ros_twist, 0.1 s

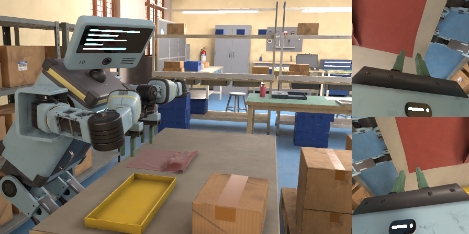R 323 -101 49, -1 1 -100, 100 0 -1, 29. L 324 109 47, 0 0 -100, -100 1 0, 28. Base. Camera 836 -1327 449, -25 95 -19, 97 26 1

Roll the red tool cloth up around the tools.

right_twist: {linear: {x: 0.006, y: 0.001, z: -0.035}, angular: {x: 0.00, y: 0.00, z: 0.00}}
right_gripper: {position: 0.029}
left_twist: {linear: {x: -0.005, y: 0.002, z: -0.034}, angular: {x: 0.00, y: 0.00, z: 0.00}}
left_gripper: {position: 0.028}
cmd_vel: {linear: {x: 0.000, y: 0.000}, angular: {z: 0.00}}
